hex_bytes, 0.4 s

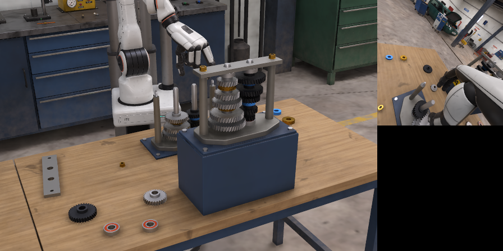R 6 603 1736, 0 100 0, 87 0 -49, 79, tips 21 16 177, 34 116 178, 9 116 178, -14 57 94, -30 55 84. Base. Camera 1676, -1 43 91, 100 2 0

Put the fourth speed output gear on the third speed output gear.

7638117E98007FD81E6377F97D4800800824800800831800800800800800800800800800800
